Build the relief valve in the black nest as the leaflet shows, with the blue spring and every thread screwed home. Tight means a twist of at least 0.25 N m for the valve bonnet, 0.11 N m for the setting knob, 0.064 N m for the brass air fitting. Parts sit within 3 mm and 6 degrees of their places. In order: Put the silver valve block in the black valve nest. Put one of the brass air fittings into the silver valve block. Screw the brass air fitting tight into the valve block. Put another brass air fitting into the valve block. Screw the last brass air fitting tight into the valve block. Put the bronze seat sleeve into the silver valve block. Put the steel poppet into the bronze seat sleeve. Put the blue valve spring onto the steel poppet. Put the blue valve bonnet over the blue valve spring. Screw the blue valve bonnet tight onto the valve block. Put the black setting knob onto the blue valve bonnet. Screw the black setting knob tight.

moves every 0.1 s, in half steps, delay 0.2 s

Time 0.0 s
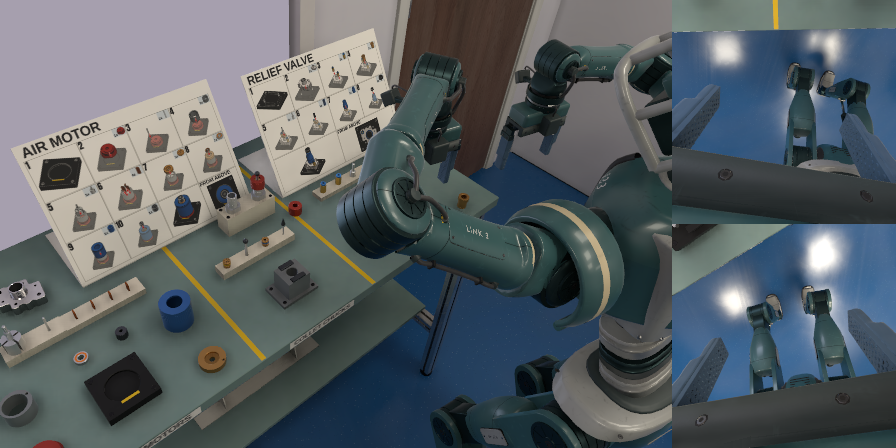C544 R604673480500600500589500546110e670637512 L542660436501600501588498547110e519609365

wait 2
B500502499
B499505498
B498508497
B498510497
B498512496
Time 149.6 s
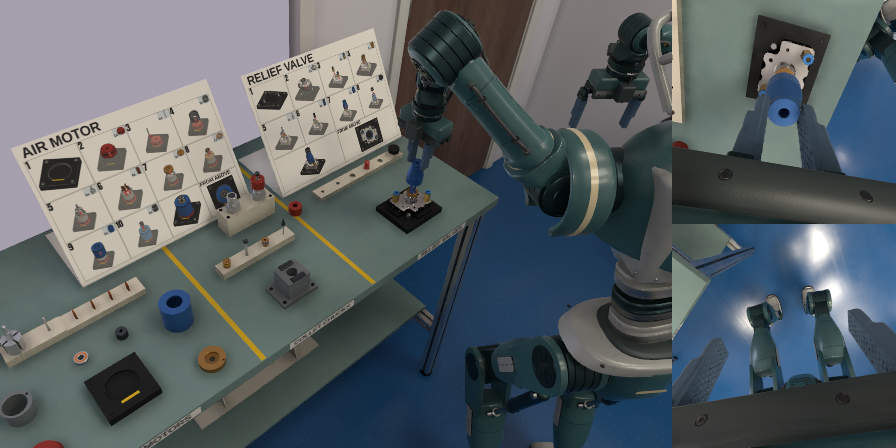C544 R655673513500600500599500511110e728636520 L555696499502600499571498430027e544596441

L500522500500478502500
L500518498500484500500
L500514500500492500500
L500512500500496500500
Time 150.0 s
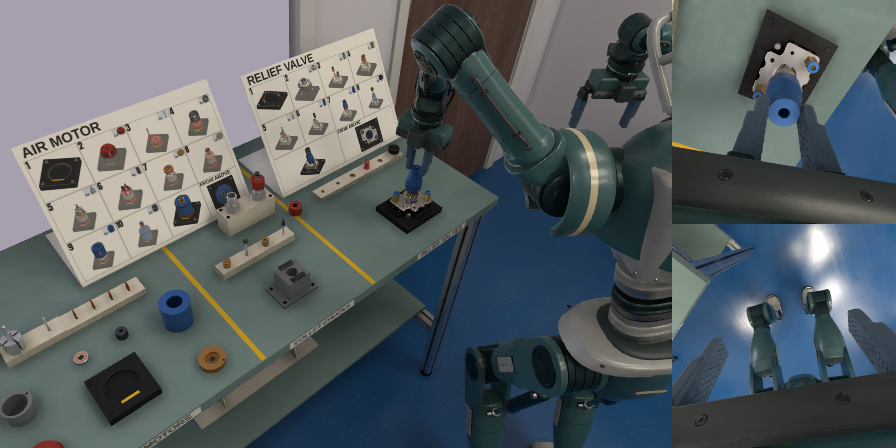C544 R655673513500600500599500511110e728636520 L555701499501600498583498444027e546595445

L500510500
L500508500
L500506500
hold
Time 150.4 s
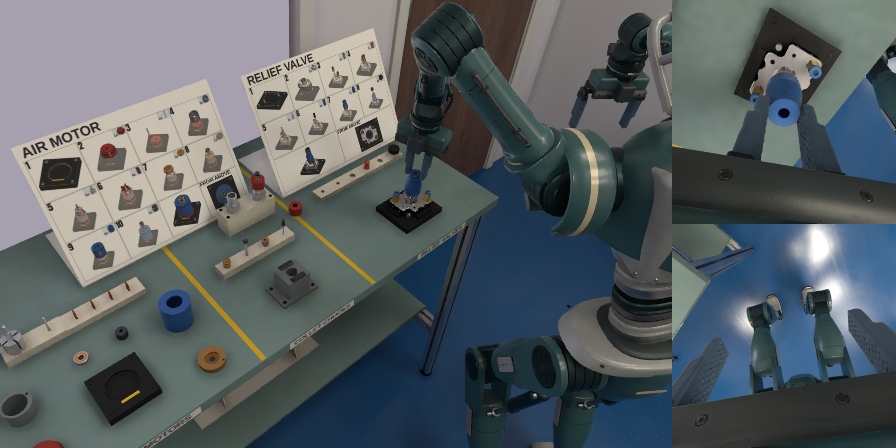C544 R655673513500600500599500511110e728636520 L555704499501600499584498446028e546596447

hold
L500500500
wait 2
L502502500
L502504500
L500504500
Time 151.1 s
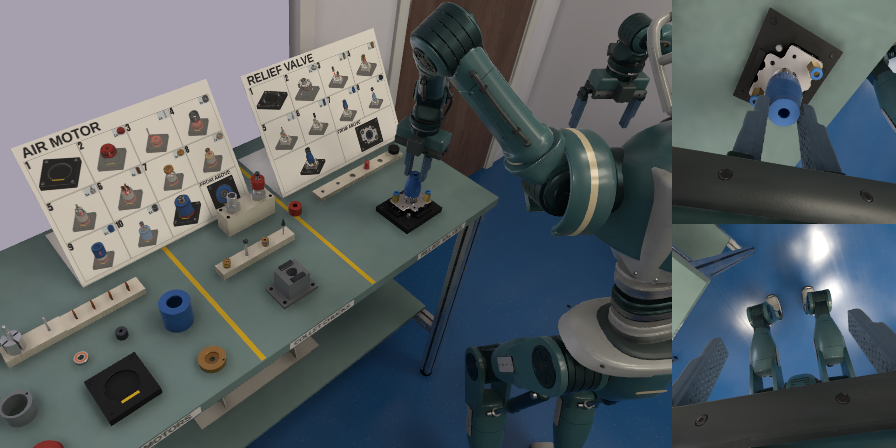C544 R655673513500600500599500511110e728636520 L555704499501600499584498446027e546596447

L500506500
L500506500
L500504500
L500504500
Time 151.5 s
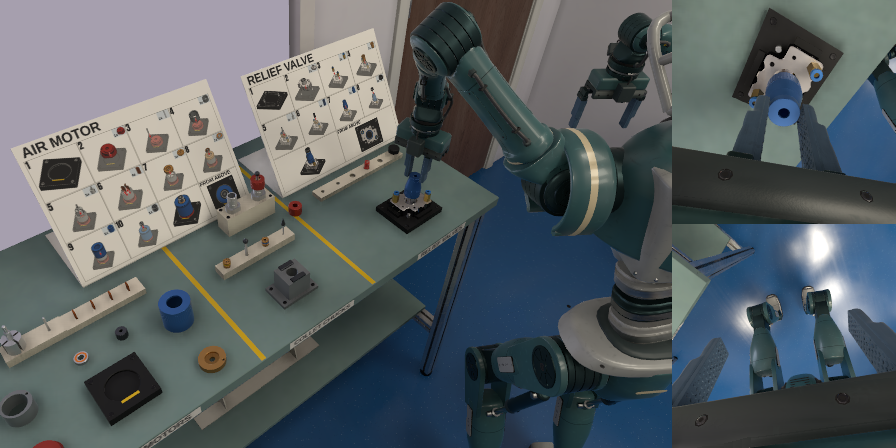C544 R655673513500600500599500511110e728636520 L555706499501600498584498446027e546596448

hold
hold
L500500500
hold
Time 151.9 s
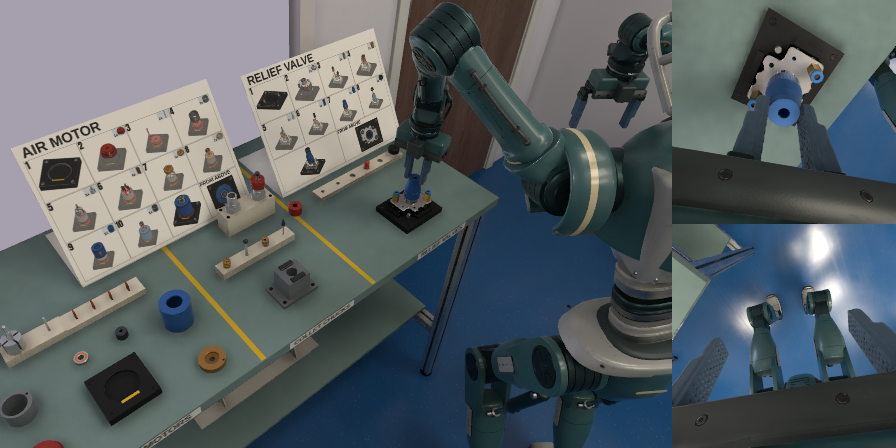C544 R655673513500600500599500511110e728636520 L555706499501600499584498446027e546596449

hold
L500502500
L500504500
L500504500
L500502500
L500502500
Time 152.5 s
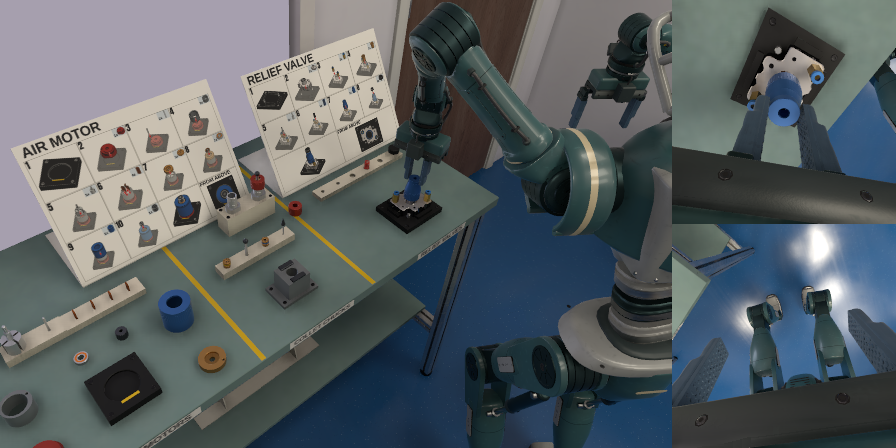C544 R655673513500600500599500511110e728636520 L555707499501600499584498446027e546597449

hold
hold
hold
L500500500
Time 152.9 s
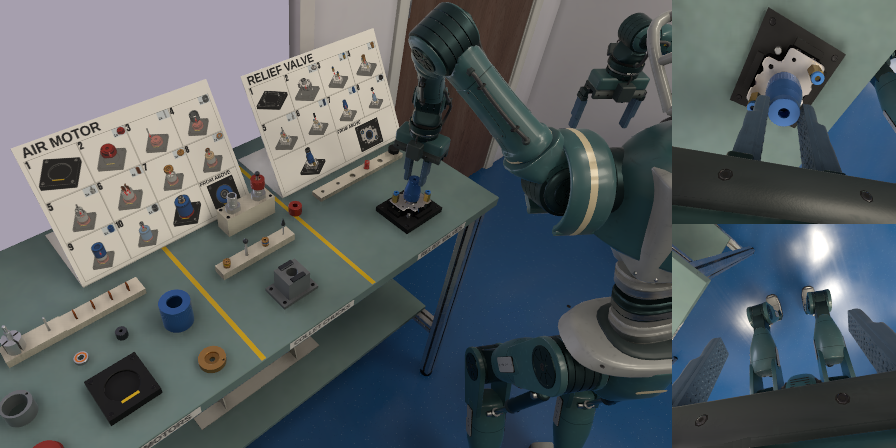C544 R655673513500600500599500511110e728637520 L555708499501600498584498446027e545597450

L500502500
L500504500
hold
L500506500
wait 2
L500504500500522500500
L500504500500546500500
L500504500500570500500
L500504500500590498500
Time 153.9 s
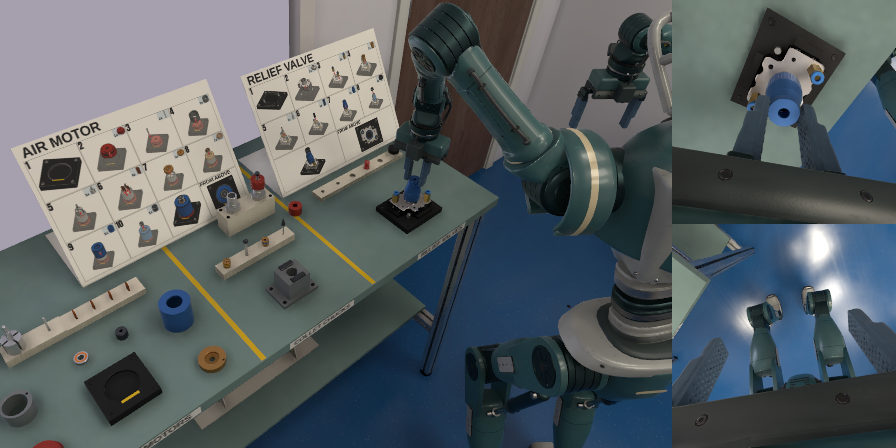C544 R655673513500600500599500511110e728637520 L555708499501600498578498437027e544598449

L500504500500600498500
L500504500500602498500
L500504500500602500500
L500504500500602500500
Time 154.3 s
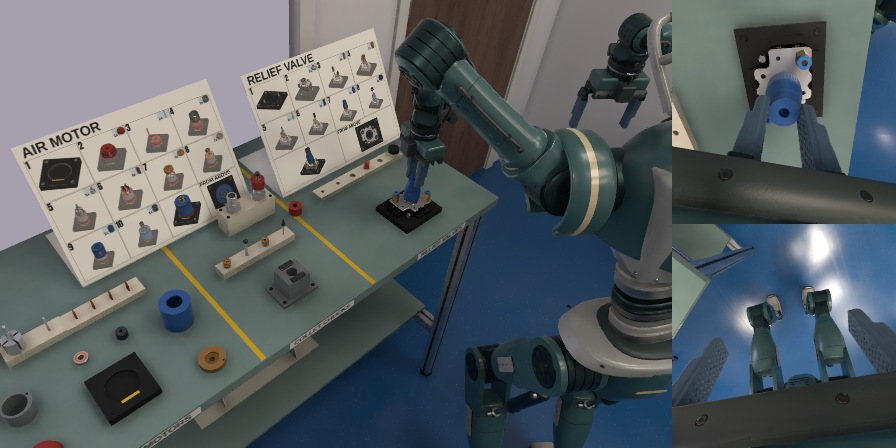C544 R655673513500600500599500511110e728637520 L556708500500600498525498403027e538604445

L500504500500602498500
L500502500500602498500
L500502502500602500500
L500502502500602500500
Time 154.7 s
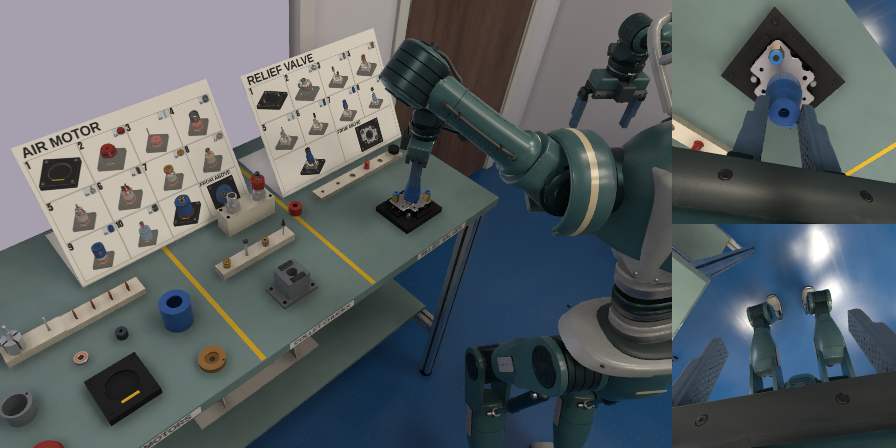C544 R655673513500600500599500511110e728637520 L556708499499600498452498412027e534610441

L500502502500602500500
L500502502500602500500
L500502502500602498500
L500502502500602498500
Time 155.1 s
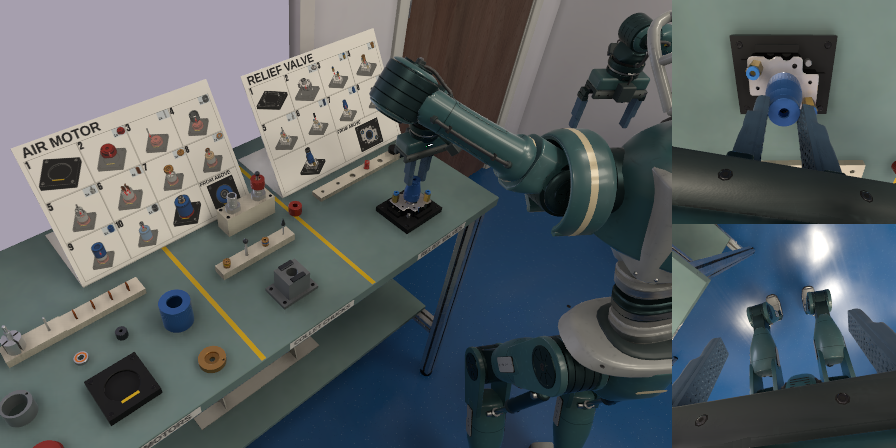C544 R655673513500600500599500511110e728637520 L556708499498600499405498468027e531615439

L501502502500602500500
L502502500500600498500
L500502500500600498500
L500502500500600498500
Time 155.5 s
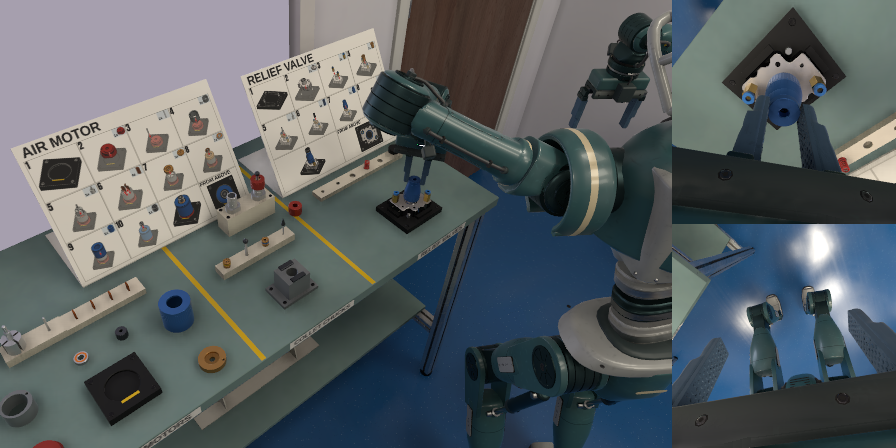C544 R655673513500600500599500511110e728636520 L556708499498600500409498541027e529620438

L500502500500602500500
L500502500498602500500
L500502500498600500500
L500502500499600498500
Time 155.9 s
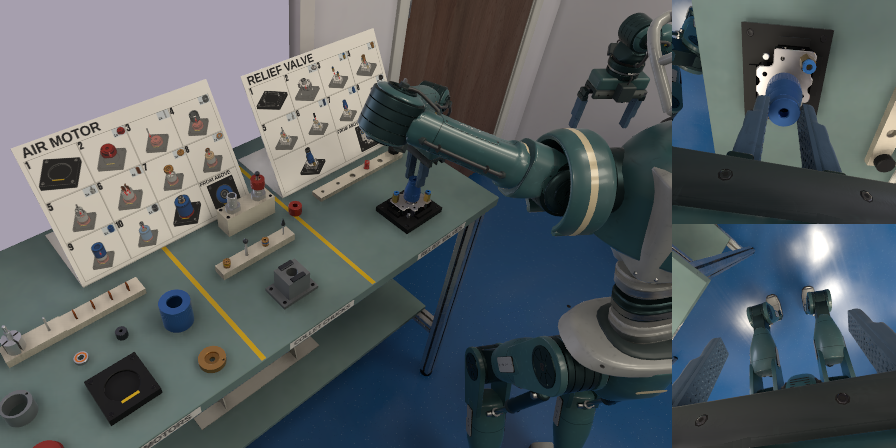C544 R655673513500600500599500511110e728636520 L556708499499600501461498592027e527623437

L500502500499602498500
L500502500500600500500
L500502500500600500500
L500502500498600500500
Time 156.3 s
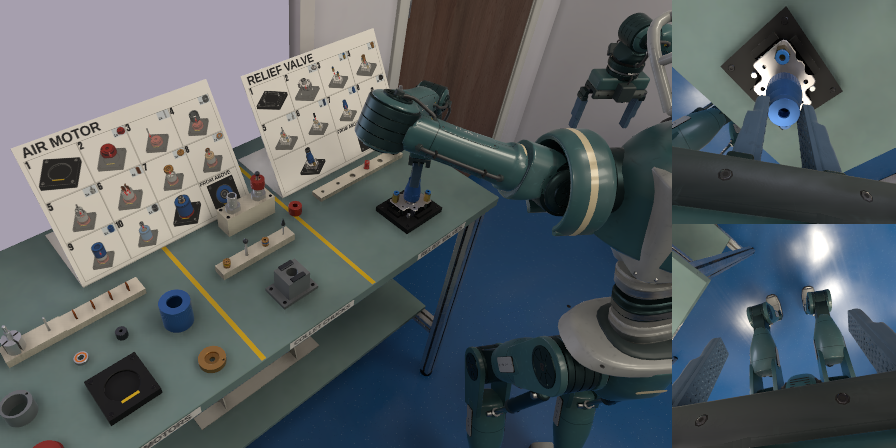C544 R655673513500600500599500511110e728636520 L556708499500600501534499594027e526626435

L500502500498600500500
L500502500500598500500
L500502500500580500500
L500502500500558500500
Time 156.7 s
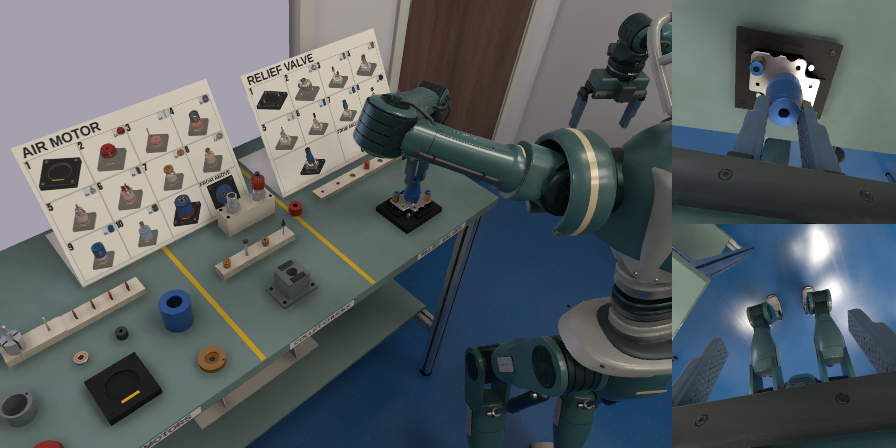C544 R655673513500600500599500511110e728636520 L556708499501600500588499547027e526628435

L500502500500532500500
hold
L500502500500502500500
hold
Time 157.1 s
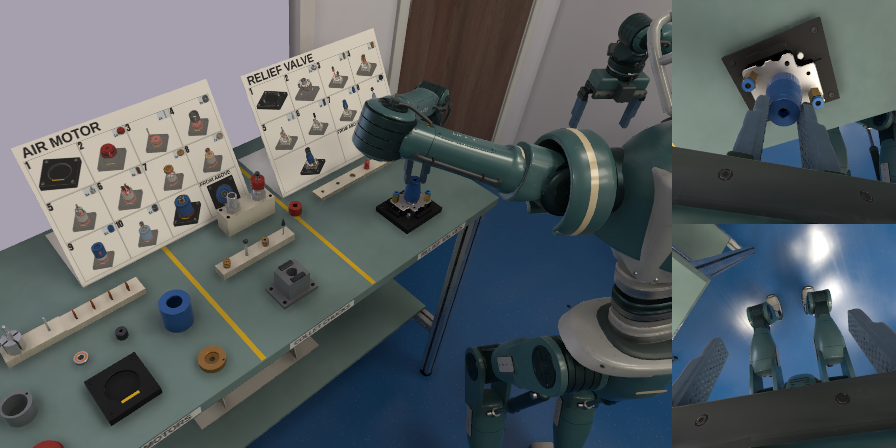C544 R655673513500600500599500511110e728636520 L555708499501600500599499513027e525629435

hold
L500502500500500500514
L500502500500500500508
hold
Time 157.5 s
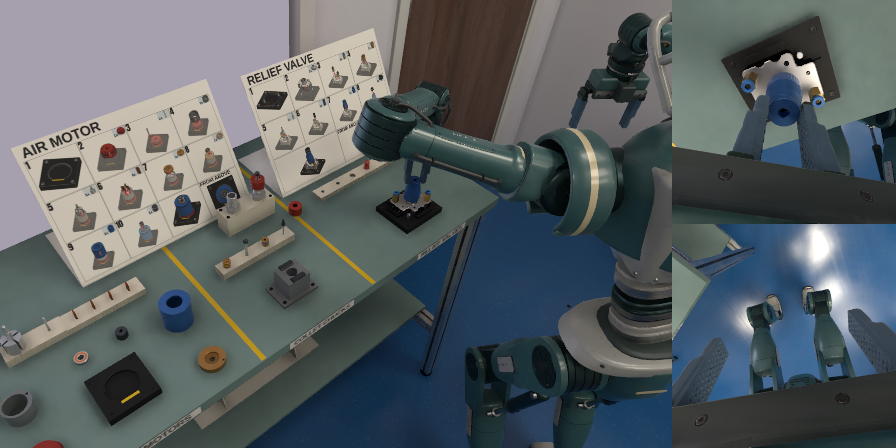C544 R655673513500600500599500511110e728637520 L555708499502600500599499512029e525629435

hold
L500500500500496500500
L500500500500476500500
L500500500500454500500
